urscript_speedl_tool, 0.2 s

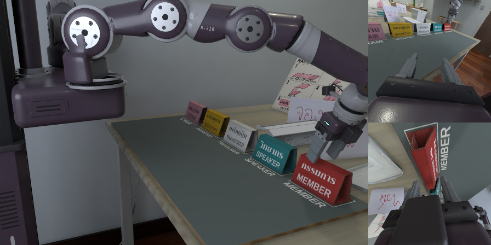R 345 295 767, -17 90 40, -92 0 -39, 56. L -267 298 1224, 91 19 -38, -38 0 -92, 60. Base. Camera 400, 0 27 96, 100 0 0

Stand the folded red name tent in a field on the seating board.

speedl(in_tool([-0.077, 0.032, -0.118, 0.01, 0.01, 0.00]), a=5) # right
rq_move(96) # right
speedl(in_tool([0.000, 0.000, 0.000, 0.00, 0.00, 0.00]), a=5) # left
rq_move(93) # left
set_base([0.000, 0.000, 0.00])
